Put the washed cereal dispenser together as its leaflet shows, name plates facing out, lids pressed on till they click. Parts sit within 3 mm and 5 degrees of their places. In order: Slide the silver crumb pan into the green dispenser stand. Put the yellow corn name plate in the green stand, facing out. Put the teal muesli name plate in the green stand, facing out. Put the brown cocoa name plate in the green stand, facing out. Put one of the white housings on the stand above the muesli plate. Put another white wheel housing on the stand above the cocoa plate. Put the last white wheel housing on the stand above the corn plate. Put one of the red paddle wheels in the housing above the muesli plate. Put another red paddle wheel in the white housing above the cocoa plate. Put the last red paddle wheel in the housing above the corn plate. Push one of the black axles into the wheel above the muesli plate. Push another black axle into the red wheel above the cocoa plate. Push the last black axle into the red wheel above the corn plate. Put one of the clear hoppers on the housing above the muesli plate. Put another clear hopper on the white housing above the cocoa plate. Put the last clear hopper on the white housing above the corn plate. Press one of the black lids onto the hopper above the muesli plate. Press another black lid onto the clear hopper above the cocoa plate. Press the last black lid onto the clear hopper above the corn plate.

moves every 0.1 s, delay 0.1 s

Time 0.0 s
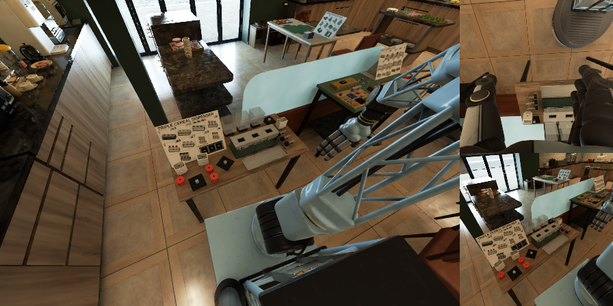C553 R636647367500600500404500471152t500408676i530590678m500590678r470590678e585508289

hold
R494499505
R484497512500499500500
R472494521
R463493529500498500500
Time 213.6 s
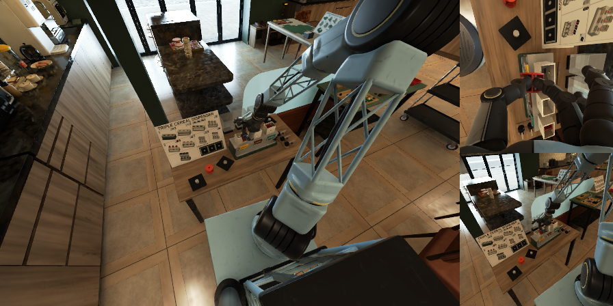C553 R523669414473594522476471593000t500481675i530595676m500501676r470595676e570515330

R511494510501519506500
R511496510501519506500
R511497510501518506500
R511497511501518506500
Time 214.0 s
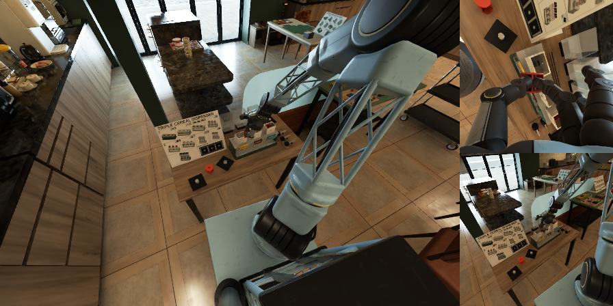C553 R528667419472591531504469595000t500481675i530595676m500501676r470595676e572515328

R511497511502518506500
R510498510503518506500
R510500510503519506500
R510500510503519505500
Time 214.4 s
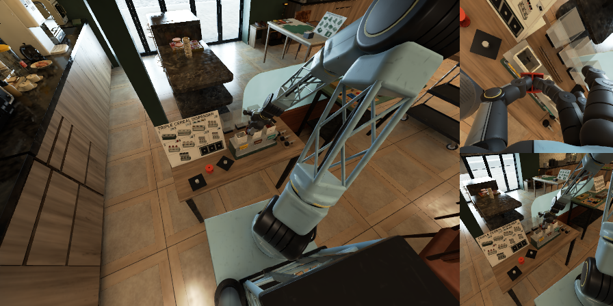C553 R533666423474588540532469589000t500481675i530595676m500501676r470595676e574515327

R510501511503518505500
R510502510504518505500
R511503510504519504500
R510502510504519504500
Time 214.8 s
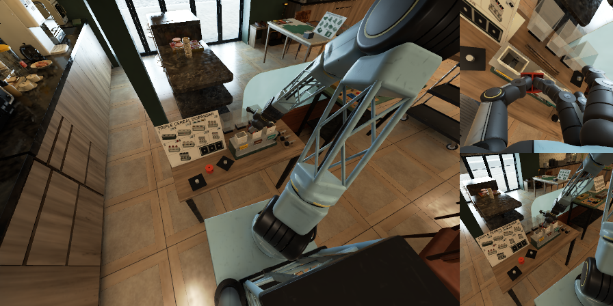C553 R537667428480584551557468576000t500481675i530595676m500501676r470595676e575516328

R508502511505518504500
R510502511505518504500
R510503510505518503500
R508503510505518502500
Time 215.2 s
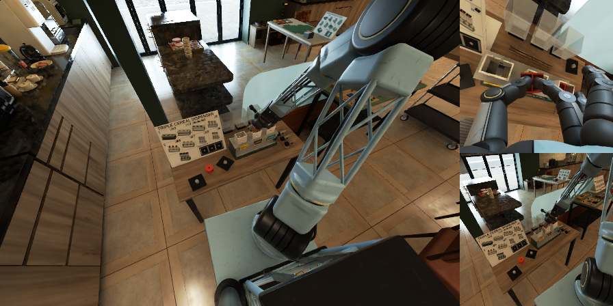C553 R542667433490579560577468555000t500481675i530595676m500501676r470595676e575517331

R507503509505516502500
R507503508504514502500
R504506505503510501500
R502508503502506500500e504508512
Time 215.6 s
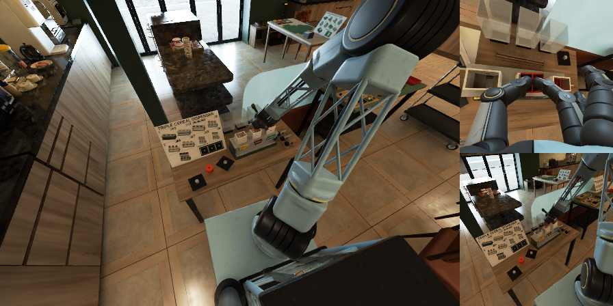C553 R545669437501575566588468535000t500481675i530595676m500501676r470595676e573519335

R501507501501503500500t500519492i500499501m500473483r500499501e505506508
Rt500513495i500497501m500480489r500497502e502502503
R499500500t500508497m500487494r500496502
Ri500499501r500498501
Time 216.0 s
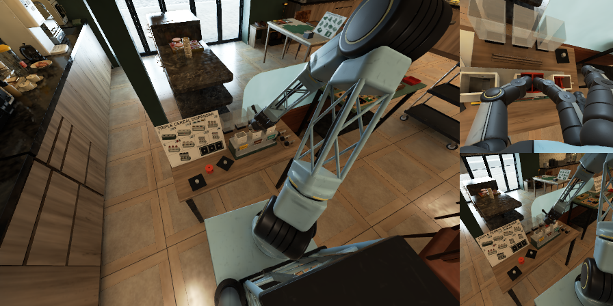C553 R546671437504575566590468531000t500481675i530593677m500501676r470594677e575521339

Ri500501500
Rr500501499
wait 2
R502502500500501500500
R503505500
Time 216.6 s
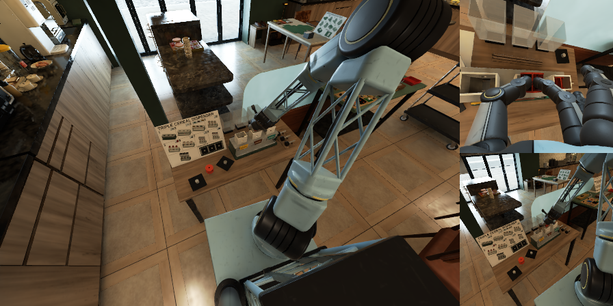C553 R546671437504575566590468531000t500480675i530593677m500501677r470593677e574521339

R502506500500501500500
R501506499
R500504498498500500500
R501502498496500498500
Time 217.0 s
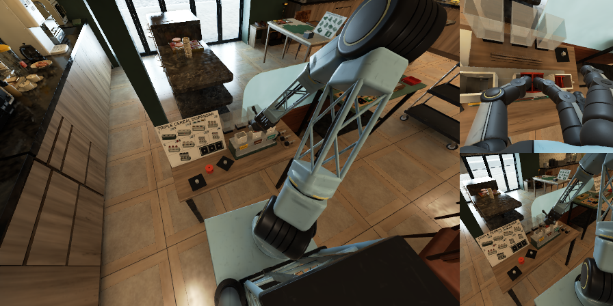C553 R547674437505575566590468530000t500480675i530593677m500501677r470593677e576523340

R500501501493500497500t500510496i500501499m500485491r500501500e479494500
R499501503491501496500e471493502
R499503504490501495500t500512495m500481489e465494505
R497504505490500495500t500515494m500478487e463496507
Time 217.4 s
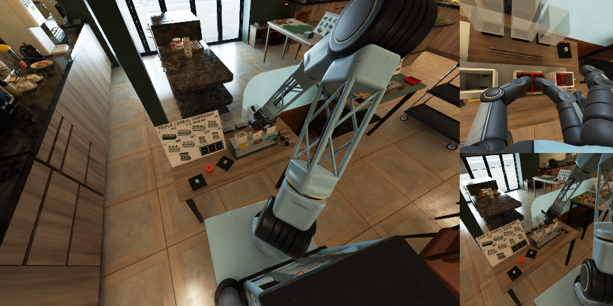C553 R547674437507580560589468532000t500480675i530594676m500501676r470594676e568521341

R496504505493500496500t500517493m500475485
R498504504t500519492m500472483
R500504501t500518492m500474484
R500502500499500500500t500512495i500498501m500482490r500497501
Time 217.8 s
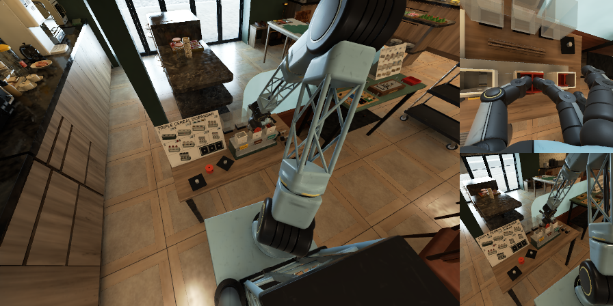C553 R546676439511585552587467535000t500481675i530594676m500501676r470594676e558520344

Rt500508497m500487494r500498501
Ri500499501m500487493r500499500
R501500500t500509497i500501500r500501500
hold
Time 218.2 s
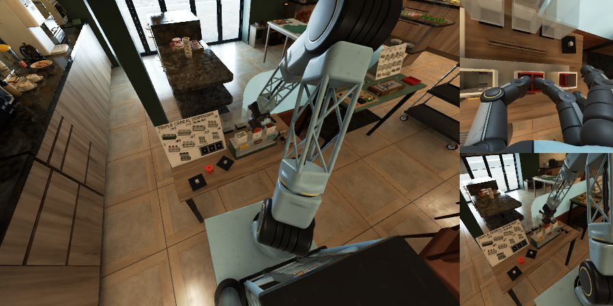C553 R546677439511585551587467536000t500480675i530593677m500501677r470593677e557521344

hold
hold
R501508500
R501516500501501499500
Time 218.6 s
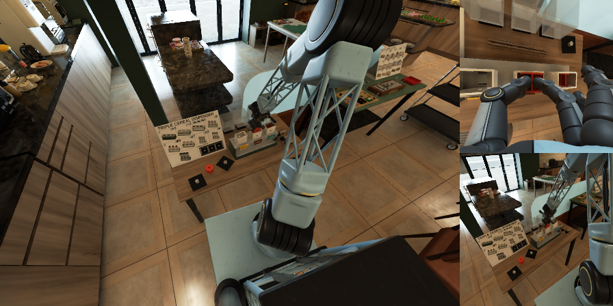C553 R546677439511585551587467536000t500480675i530594677m500501677r470594677e557521344

R501517501
R500512500500501499500
R500505499
R500502500t500507498m500490495
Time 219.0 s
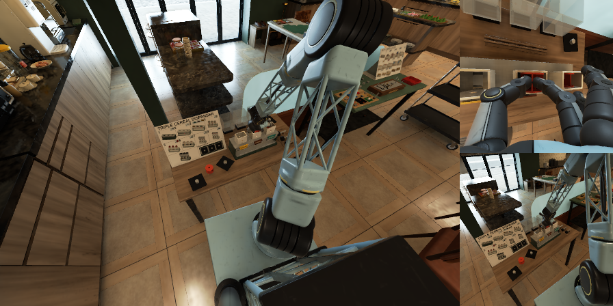C553 R546683439513585551587466534000t500480675i530594677m500501677r470594677e560525349

Rt500502499m500496498
Rt500499500m500501500
hold
Rt500499500
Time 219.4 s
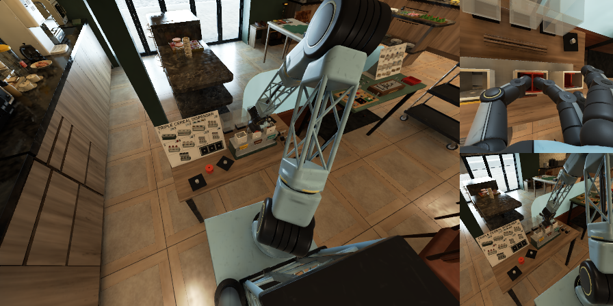C553 R546683439513585551587466534000t500479676i530594677m500503677r470594677e560525350

Rt500499500m500500499
Rt500496500m500502500
Rt500496500m500503500
Rt500496500m500502500
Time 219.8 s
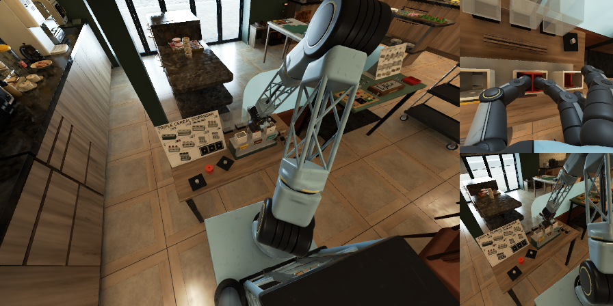C553 R546683439513585551587466534003t500478675i530594677m500504677r470594677e560525350

Rt500496500
Rt500496500
R500499500t500494500i500513493m500506500r500513493
R500496499i500517491m500509501r500517491
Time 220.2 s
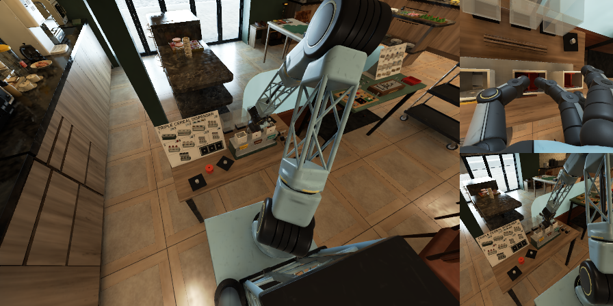C553 R546683439513585551587466534008t500474675i530594677m500506677r470594677e560525350

R500487499t500492501i500517490m500514501r500520488
R500478498t500492501i500516489m500511501r500516489
R501473496t500494501i500514490r500513490
R502473495t500501500i500511492m500504500r500510492
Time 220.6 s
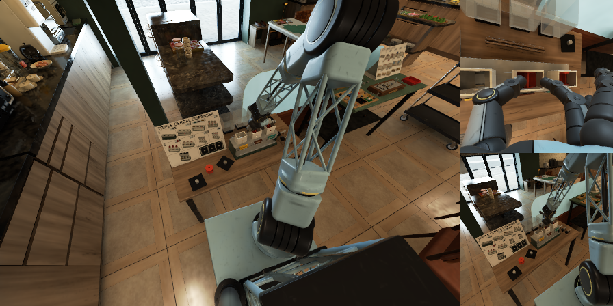C553 R546677439513585551587466534029t500467676i530615664m500519678r470616664e557522346

R502479496t500504500i500506495
R501487497t500506500m500501500
R501494498t500505500i500501499
Rt500504500i500503497r500501499
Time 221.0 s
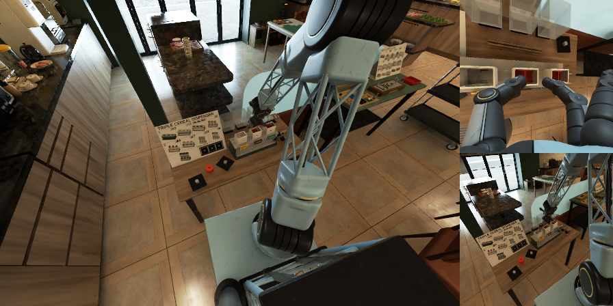C553 R547669437513585551587466534029t500470676i530622659m500521678r470624658e553516337

Rt500504500
hold
Rt500503500
Rt500503500
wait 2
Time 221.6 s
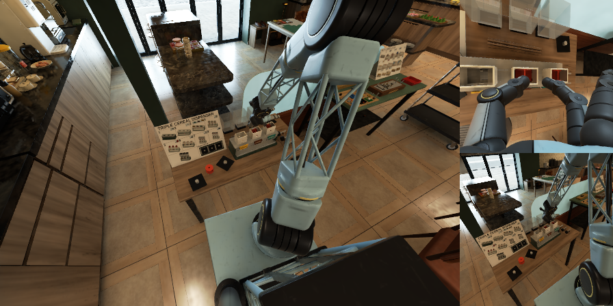C553 R547669437513585551587466534023t500475676i530622659m500521678r470625657e552515337

hold
R495501497498497500500t500496500m500504500
R490503493496493499500t500492500m500508500e499499499
R485503490495488497500t500489500m500510500e504499499
R482504488493486496500t500491500m500509500e510501499
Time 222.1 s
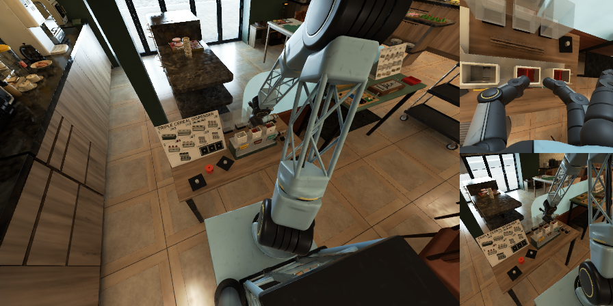C553 R545669436512586549585466539028t500473676i530622659m500525678r470625657e552515337

R480505486492485496500e513502500
R478505485491484496500
R478505485492483495500
R477506485492483495500
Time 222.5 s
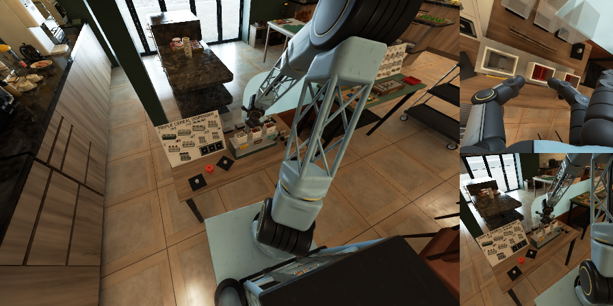C553 R537671430507590542572466560045t500465676i530622659m500533678r470625657e556516337

R477506485492483494500
R477505485492484494500
R477505485493484494500
R477506485494483493500
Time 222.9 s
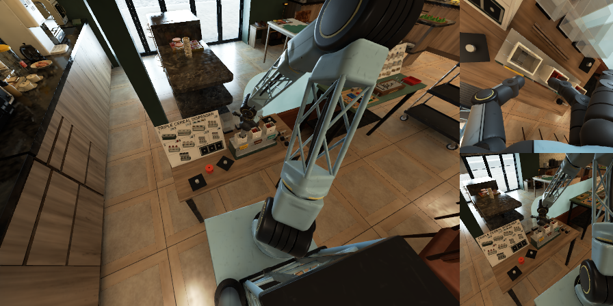C553 R527674423506594533552468579046t500465676i530622659m500534678r470625657e560518339

R476506485494483492500
R476506485494484492500
R477506485495484492500
R476506484496484492500e482503509
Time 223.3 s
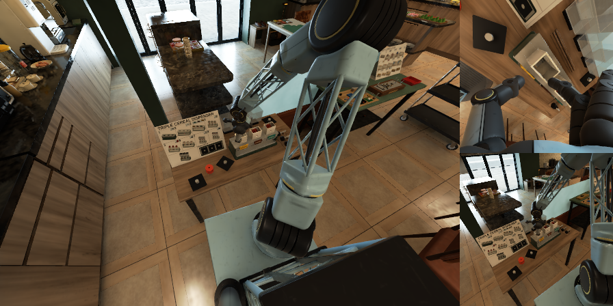C553 R517676417509596527528471592046t500465676i530622659m500534678r470625657e559520343

R476508484496484491500e476503509
R475510484497484490500e477505511
R476512484497484490500e479508513
R477512484498484490500e478509515
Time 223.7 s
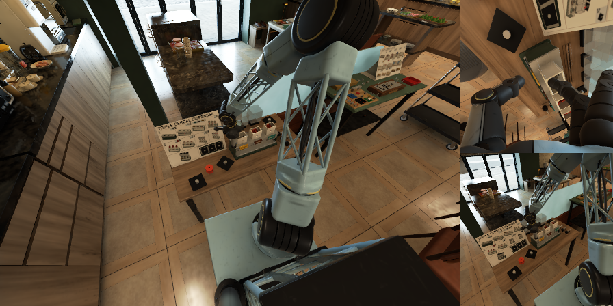C553 R507679410516596525501475597046t500465676i530622659m500534678r470625657e550522347

R476514484499484490500e475510515
R475516483499484490500
R475517483500484490500
R475517483501484490500
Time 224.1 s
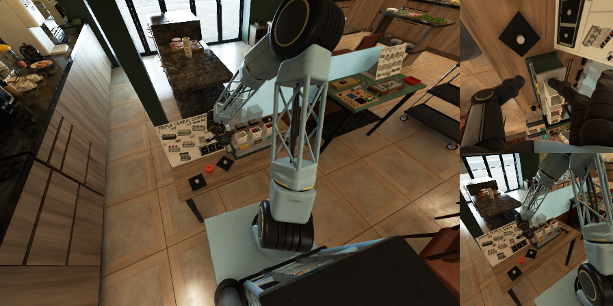C553 R497685403523593527475479594046t500465676i530622659m500534678r470625657e540526353

R475517482501484491500
R475517482502484491500
R476517482503484490500
R475519482503484490500
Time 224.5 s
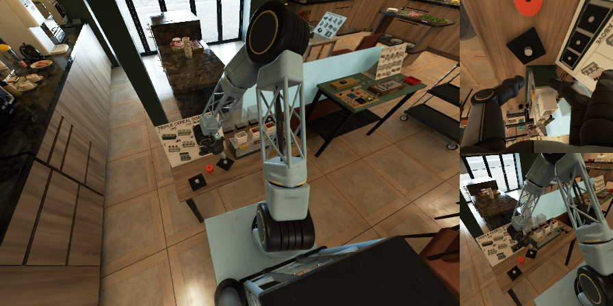C553 R487692396529589535451483585046t500465676i530622659m500534678r470625657e526532359

R475520482504484491500
R476520482505484491500
R476521481506484491500
R475522481506484491500
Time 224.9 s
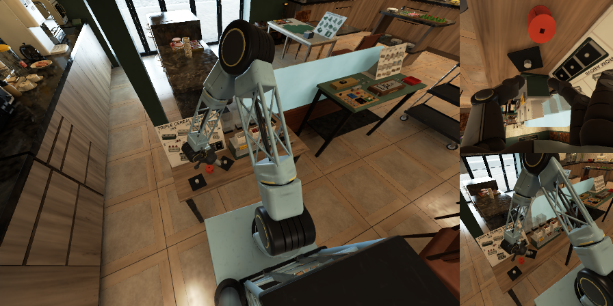C553 R477701389531583547430487570046t500465676i530622659m500534678r470625657e509541364

R476522481506484492500e455531506
R477521482506484493500
R480519485506487495500
R484516487505489496500
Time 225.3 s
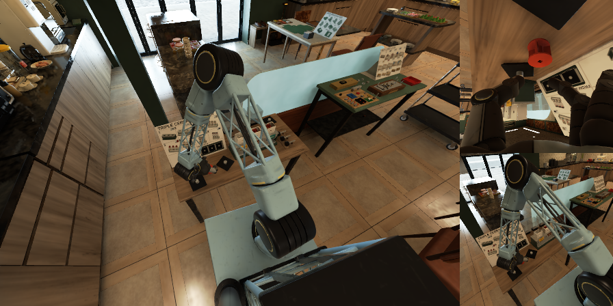C553 R467710382528575560414491551046t500465676i530622659m500534678r470625657e490554366

R489511491504492497500
R494506494503495498500
R497503497
hold
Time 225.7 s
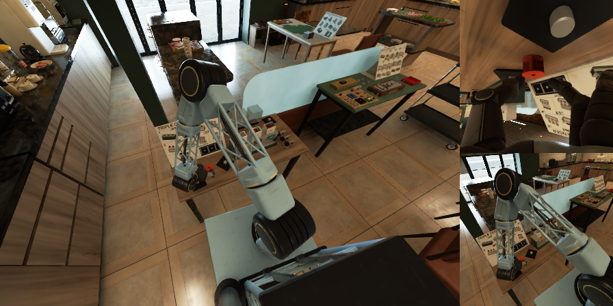C553 R461715378524570568409493540046t500465676i530622659m500534678r470625657e479561365

hold
hold
hold
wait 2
R503508501
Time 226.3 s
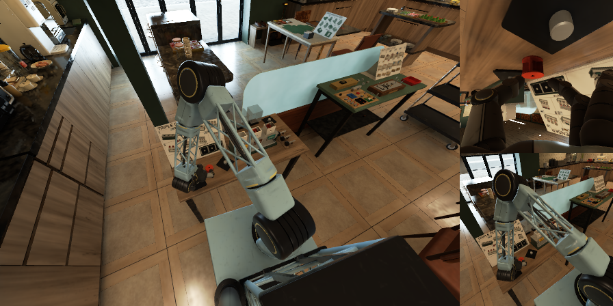C553 R461715378524569568408493539046t500465676i530622659m500534678r470625657e479562365

R505517502
R504522501
R502521500
R501517500e494519506
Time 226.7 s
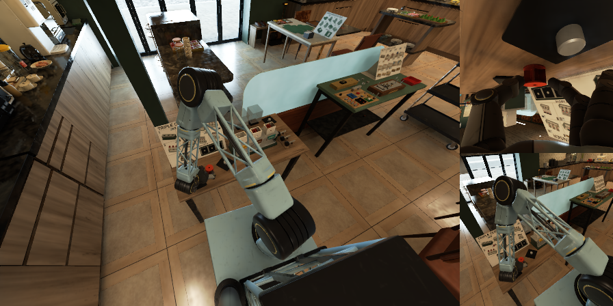C553 R463722378524569568408493539046t500465676i530622659m500534678r470625657e477567367

R500511500e497513505
R500505500500500500500e499507503
R500501500
hold
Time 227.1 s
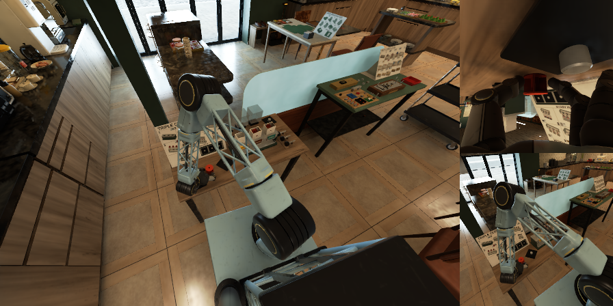C553 R462726378524569568408493539046t500464676i530622659m500534678r470625657e475572369

Rt500502500i500503497m500499500
Rt500505500m500495500
hold
Rt500505500i500503497m500495500
Rt500505500m500495500
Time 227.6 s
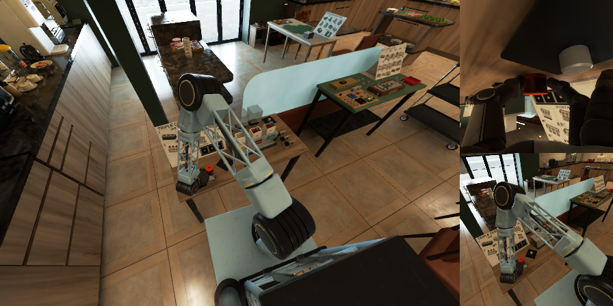C553 R463726378524569568408493539038t500468676i530622660m500530678r470625657e475573369

Rt500505500m500495500
Rt500505500m500495500
Rt500505500m500495500
Rt500505500m500495500
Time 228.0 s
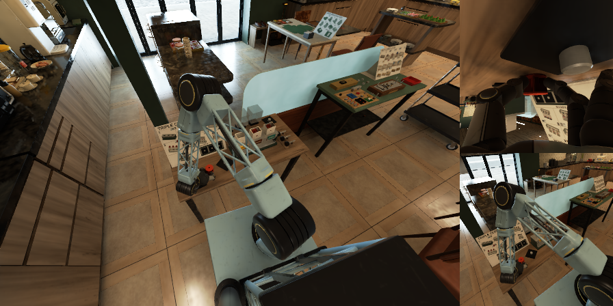C553 R463726378524569568408493539027t500474676i530621660m500524678r470625657e475573369

Rt500505500m500495500
Rt500505500m500495500
Rt500505500m500495500
Rt500505500m500495500
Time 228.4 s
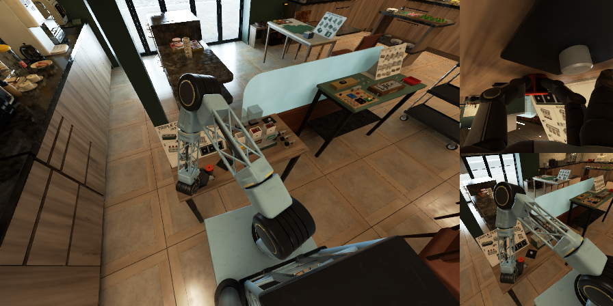C553 R463726378524569568408493539016t500479676i530621660m500518678r470625657e475573369

Rt500505500m500495500
Rt500505500m500495500
Rt500505500m500495500
Rt500505500m500495500
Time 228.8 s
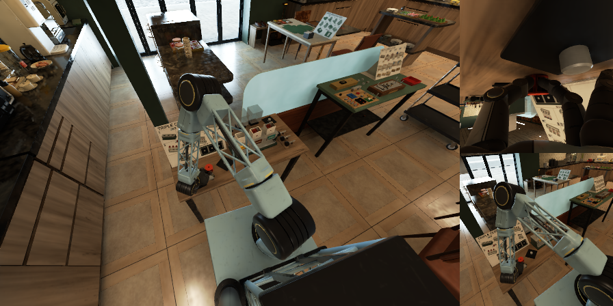C553 R463726378524569568408493539005t500485676i530621660m500512678r470625657e475573369

Rt500501500m500495500
Rt500504498i500503497m500493497r500499501
Rt500505498i500501499m500492496r500496504
Rt500508497i500500499m500490495r500494505
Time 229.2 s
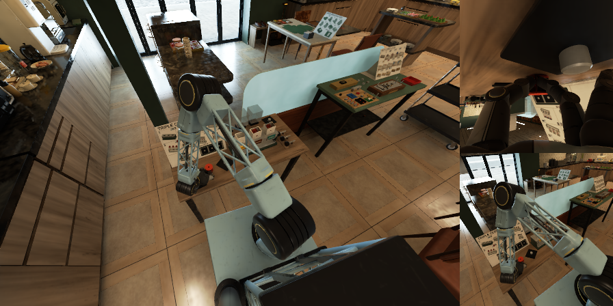C553 R463726378524569568408493539000t500486676i530620661m500510678r470624657e475572369

Rt500508497i500499500m500490496
Rt500509497m500489496r500496503
Ri500501499m500487495r500495504
Rt500510496m500486494r500494504
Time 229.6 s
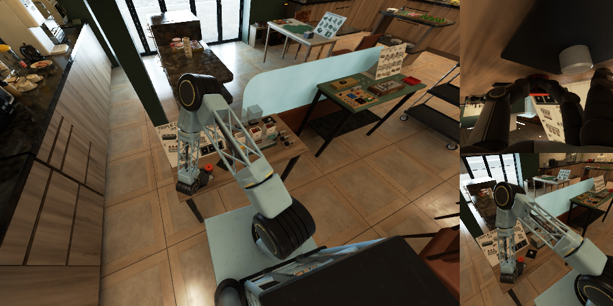C553 R463726378524569568408493539000t500487676i530614666m500509678r470618662e475573369

R500499500i500503498m500485493r500494504
R500492500t500511495m500484492r500495503
R500485500t500512495i500502498m500483492r500497502
R501484500m500482491r500497502
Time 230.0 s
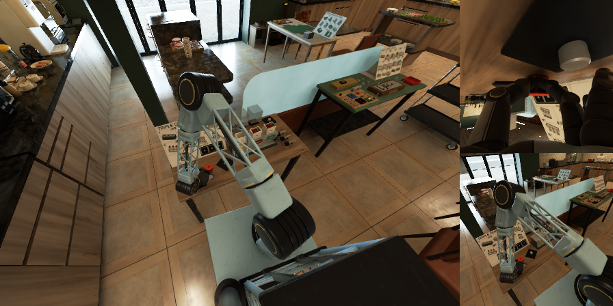C553 R463724378524569568408493539000t500488676i530615665m500509678r470611667e475571369

R501489500t500513494m500481490r500497502
Rt500514494i500502498m500479490r500497502
R500498500
Rt500515493i500503497m500478489r500497502
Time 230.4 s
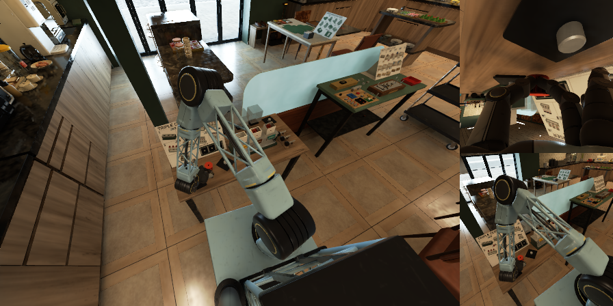C553 R463720378524569568408493539000t500488676i530610669m500509678r470608669e477566367

Rt500516493i500504497m500476488r500497502
hold
Rt500517492i500504497m500474487r500497502
R500500500t500517491i500503498m500473485r500497502
hold
Rt500519490i500502498m500471484r500497501
hold
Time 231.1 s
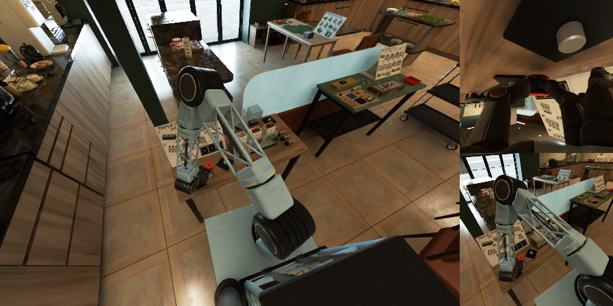C553 R463720378524569568408493539000t500488675i530610669m500509678r470603673e477566367

R500499500500501500500t500520490m500469483r500497501
R503495503498503502500i500502498m500468482r500497501
R507489507495506504500t500521489m500467481r500497502
R512483511492509506500
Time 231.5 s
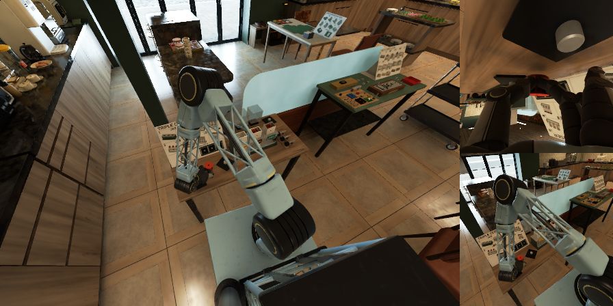C553 R463719379524570567409492541000t500489675i530605672m500509678r470599674e479565367

R514479513491512508500t500522488i500504497m500466480r500497502
R515477515490513510500e554465502
R515477515490514511500e557466500
R516477515491514512500
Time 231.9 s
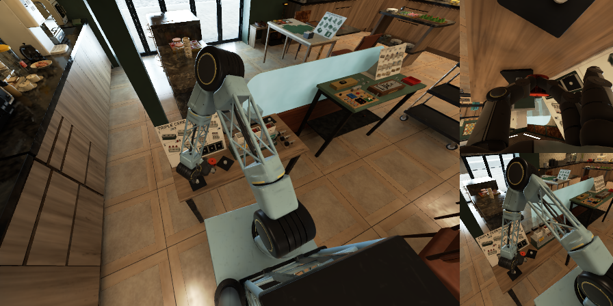C553 R468712383526580554418489556000t500489675i530603674m500509678r470596676e496552368

R516477514492514512500
R516478514492514512500
R517479515493514512500
R516480515494514513500
